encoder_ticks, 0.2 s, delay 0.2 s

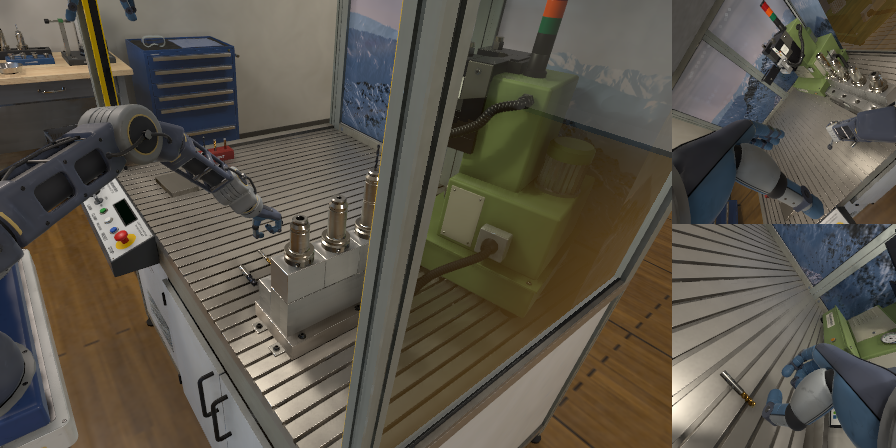R joints -39 75 -14 62 -36 17 70, 821 198 89, 1 -2 -100, 100 1 1, 13, tips 14 22 90, 14 57 92, 5 37 62, -9 34 55. L joints 3 -17 -20 103 10 59 -27, 528 258 638, 0 0 -100, -100 0 0, 81, tips 13 10 103, 18 -89 104, 3 -89 105, -11 -90 102. Torso joints 730. Camera 352 -660 755, 54 65 -54, 80 -60 7
1606,2902,1894,2749,1641,2241,2844,13,14,22,90,14,57,92,5,37,62,-9,34,55,2087,1858,1820,3221,2165,2718,1740,81,13,10,103,18,-89,104,3,-89,105,-11,-90,102,730

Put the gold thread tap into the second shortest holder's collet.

1607,2983,1882,2688,1654,2219,2865,13,14,22,91,15,57,91,5,37,62,-9,33,55,2087,1858,1820,3221,2164,2719,1740,81,13,10,103,18,-89,104,3,-89,105,-11,-90,102,730
